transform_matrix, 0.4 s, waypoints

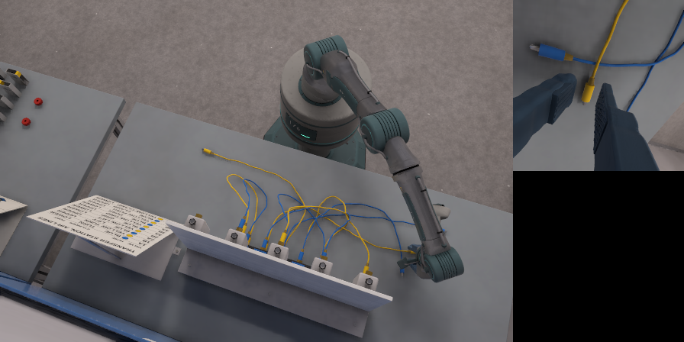R 385 573 50, -28 -20 -94, -77 -53 35, 26. Base. Camera 866 412 1437, -27 -26 -93, -60 80 -5
matrix: 0.569 -0.772 -0.282 0.385 -0.822 -0.533 -0.200 0.573 0.004 0.346 -0.938 0.050; gripper: 0.026
base: 0.000 0.000 0.000

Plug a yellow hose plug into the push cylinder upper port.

matrix: 0.568 -0.774 -0.281 0.378 -0.823 -0.532 -0.198 0.567 0.003 0.344 -0.939 0.008; gripper: 0.013
